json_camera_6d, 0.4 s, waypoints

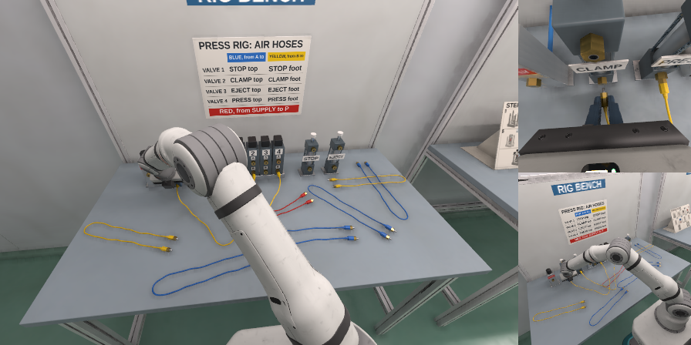R -323 44 847, -5 36 93, 99 -7 8, 12. Base. Head -6 40. Camera 1431, 0 -77 -64
{"arm": {"position": [-0.323, 0.044, 0.847], "rotation": [-0.095, -0.931, 0.352, 0.994, -0.070, 0.082], "gripper": 0.012}, "base": [0.000, 0.000, 0.000], "head": [-0.103, 0.697]}

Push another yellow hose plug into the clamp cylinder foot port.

{"arm": {"position": [-0.325, 0.040, 0.850], "rotation": [-0.095, -0.931, 0.353, 0.994, -0.070, 0.083], "gripper": 0.000}, "base": [0.000, 0.000, 0.000], "head": [-0.102, 0.698]}
